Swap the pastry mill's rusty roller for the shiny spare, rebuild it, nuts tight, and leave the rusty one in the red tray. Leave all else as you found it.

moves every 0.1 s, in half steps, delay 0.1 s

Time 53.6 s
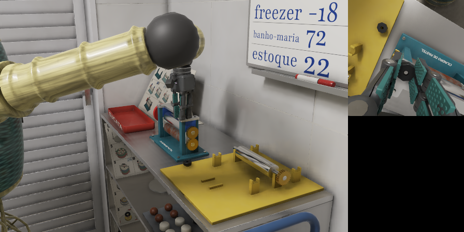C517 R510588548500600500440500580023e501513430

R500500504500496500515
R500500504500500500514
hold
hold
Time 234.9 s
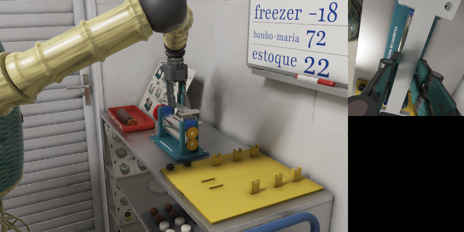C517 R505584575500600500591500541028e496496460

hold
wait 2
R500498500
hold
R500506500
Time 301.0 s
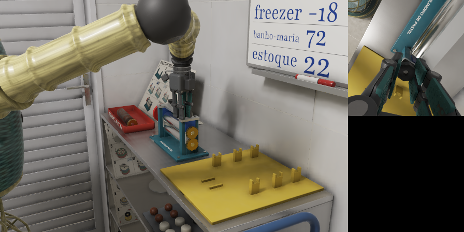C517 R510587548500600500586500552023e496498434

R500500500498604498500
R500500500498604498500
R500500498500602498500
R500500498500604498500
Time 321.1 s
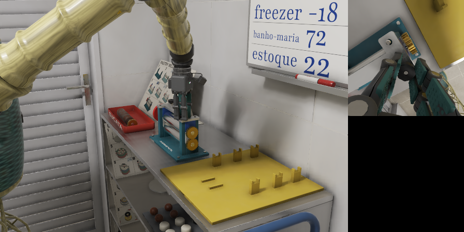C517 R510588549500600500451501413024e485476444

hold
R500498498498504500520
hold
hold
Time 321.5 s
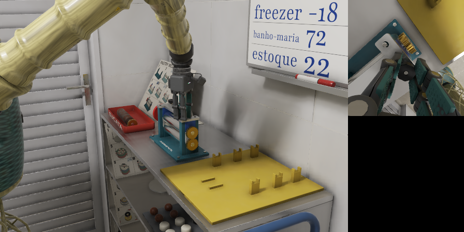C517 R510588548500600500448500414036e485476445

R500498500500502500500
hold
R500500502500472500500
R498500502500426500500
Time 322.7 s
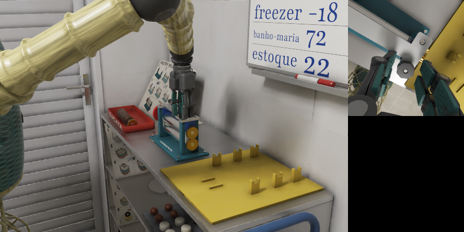C517 R510585548500600500564500423044e492488437

R496452516500494500500
R496474516500484500500
R496492522500476500500
R495496530498470500500
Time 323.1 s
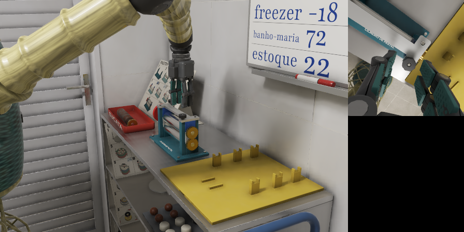C517 R509576552500600500570500429044e491485439

R493496536498466500500
R491500540500464500500
R491502542502462500500
R491502542500462500500
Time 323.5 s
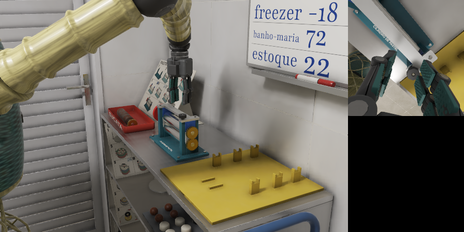C517 R508576558500600500584500446044e492487444

R491502542500464500500
R491502542500464500500
R491502540500464500500
R491502540500464500500
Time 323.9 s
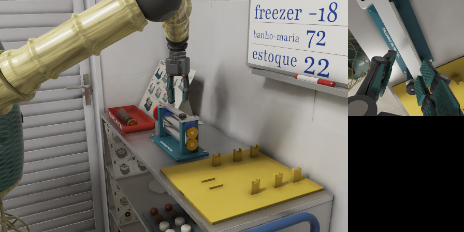C517 R506576568500600499597500475044e494490454

R491502542500464500500
R491500542502464500500
R491502542502464500500
R491504540500464500500
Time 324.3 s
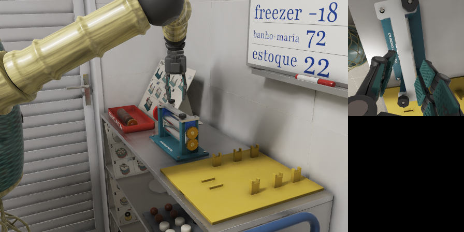C517 R505577577500600500600500502044e495493462

R493502540500464500500
R491502542500464500500
R491500540500464500500
R491500540500464500500
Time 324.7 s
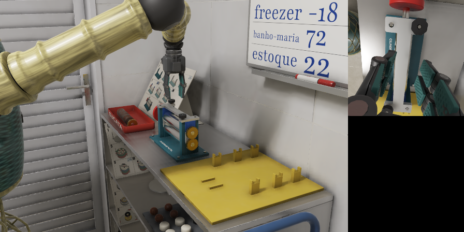C517 R503577586500600500595500530044e495496471

R491504540500466500500
R491502542500464500500
R491502542502464500500
R491502540502466500500
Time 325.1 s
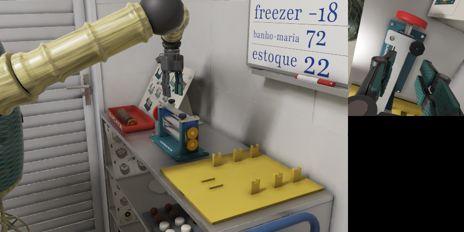C517 R502577594500600499585500552044e495499477

R493500534500470500500
R496500524500478500500
R496502514500488500500
hold
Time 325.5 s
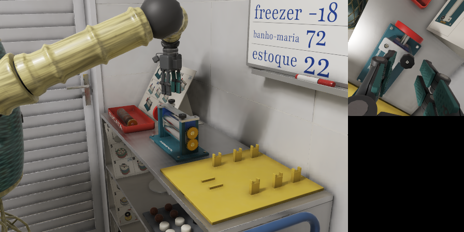C517 R500578601500600500572501569044e494502483

hold
hold
hold
R500510500500498500500
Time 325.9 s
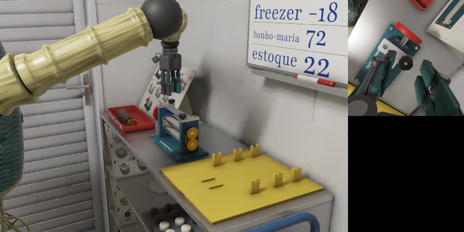C517 R500578602500600500571500571044e494502484

R500522500
R500536498
R500540500
R500532500
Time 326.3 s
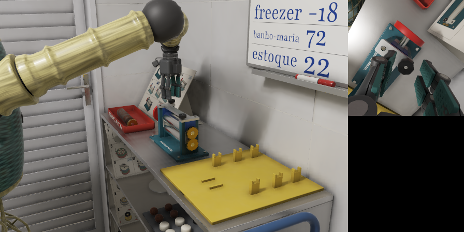C517 R500585602500600500570501571044e495505485

R500520500
R500510500
hold
hold
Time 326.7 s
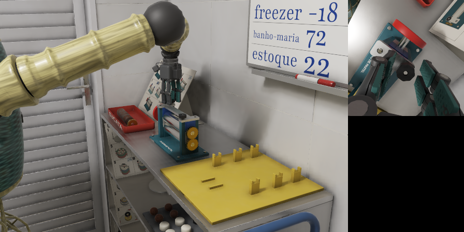C517 R500588602500600500570500571044e496506485

R498498500500500500470
R498500500
hold
hold
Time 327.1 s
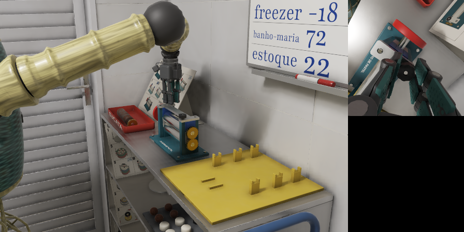C517 R500588602500600500570500571024e496506485

hold
hold
R500500500500544500500
R500500500500588498500
R500500500500604498500
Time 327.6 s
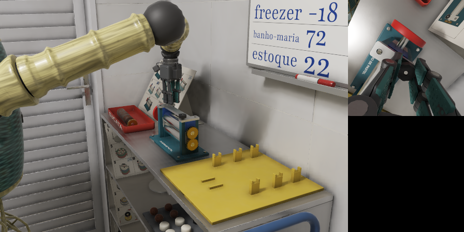C517 R500588602500600500584501554023e495504485

R498500500500604498500
R498500500500604498500
R498500500500604498500
R498500500500606498500
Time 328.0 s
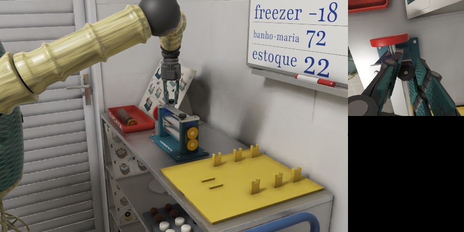C517 R500588602499600500598501478023e491497487

R498500500500608498500
R498500500498612498500
R498500500498612498500
R500500500498610498500
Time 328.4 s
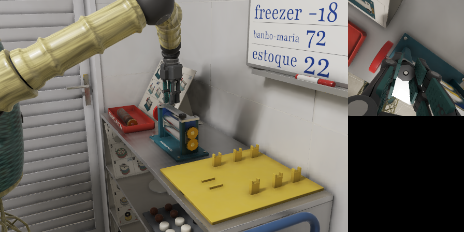C517 R500588602499600501551501414023e487490490

R500500500498610498500
R500500500498612498500
R500500500498612498500
R500500500498592500500
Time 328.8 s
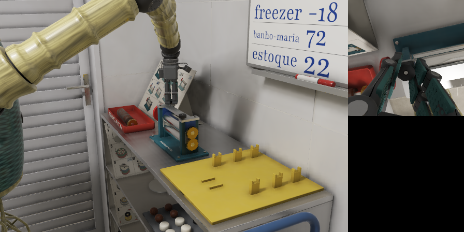C517 R500588602500600501471501404023e480481494

R500500500498564500500
R500500500498538500500
hold
R500500500500508500500
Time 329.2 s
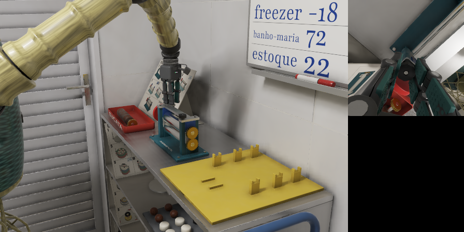C517 R500588602500600500437500422023e477478496

hold
hold
R500500500500504500521
hold
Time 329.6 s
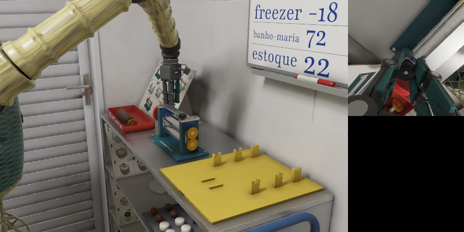C517 R500588602500600500436500423023e477478496

hold
R500498500
hold
R500490500
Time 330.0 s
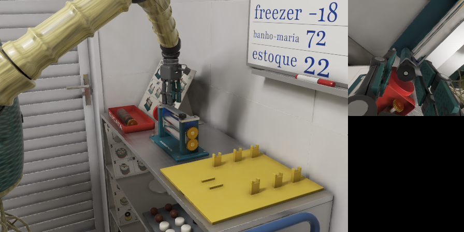C517 R500588602500600500435500424045e477478496

R498476500500500500540
R494452498500500500540
R486432494500500500540e478462484
R466432483500500498540
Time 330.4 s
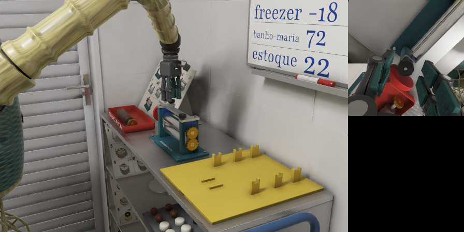C517 R499581601500600500435500424070e474473494

R442442475500500500529
R427452467
R423458465498500500500
R423462465
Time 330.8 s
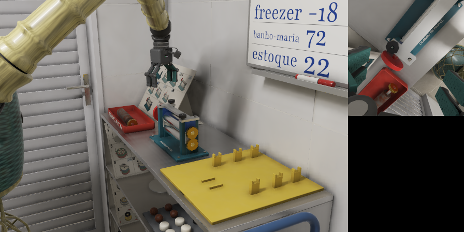C517 R487568595500600501435501424112e467461486

R425462467
R440470473
R460480481
R478492492
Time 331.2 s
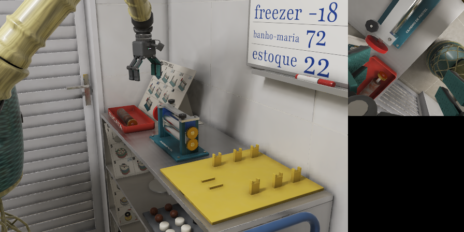C517 R472561589501600500435501424112e461454480

hold
hold
hold
hold
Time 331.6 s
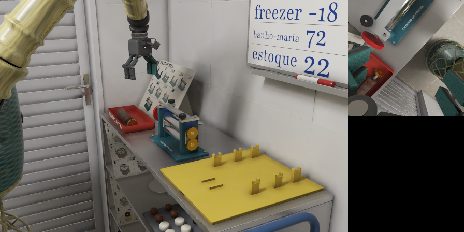C517 R471560588500600500435500424112e461454480

hold
hold
hold
hold
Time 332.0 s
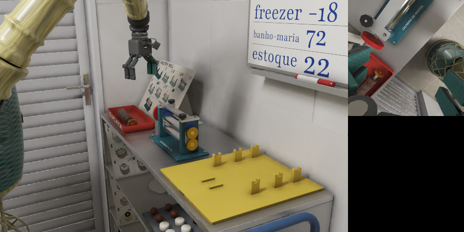C517 R471561588500600500435500424112e461454480

hold
hold
hold
hold
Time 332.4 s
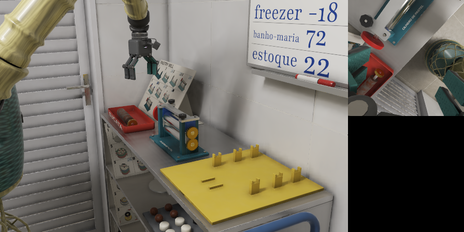C517 R471561588500600500435500424112e461454480

done
